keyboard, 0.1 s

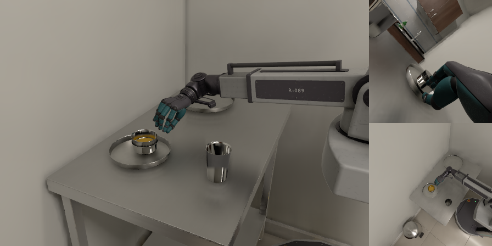R -61 466 918, -45 82 -36, -41 -55 -73, 20, tips 16 30 122, 21 65 123, 4 66 122, -13 66 120, -28 69 108. Camera 519, 0 44 90, 100 0 0

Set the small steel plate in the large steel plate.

> f1 s1 x1
